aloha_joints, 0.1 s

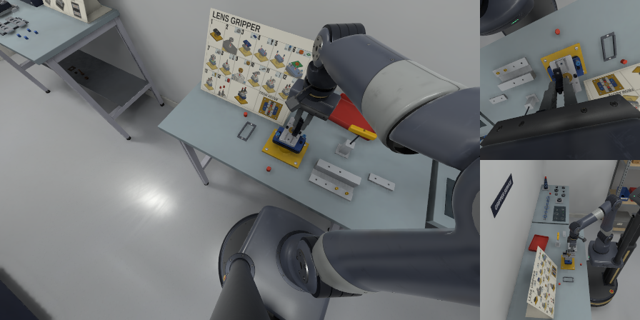R joints -33 12 93 -1 75 -143, 366 194 186, 1 -1 -100, 7 100 -1, 15. Torso joints 457. Base. Head 30 64. Camera -6 185 611, 38 22 -90, 50 -87 0
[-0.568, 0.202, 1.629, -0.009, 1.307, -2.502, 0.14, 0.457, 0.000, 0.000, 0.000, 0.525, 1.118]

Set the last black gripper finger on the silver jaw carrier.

[-0.603, 0.223, 1.651, 0.000, 1.264, -2.548, 0.09, 0.457, 0.000, 0.000, 0.000, 0.523, 1.117]
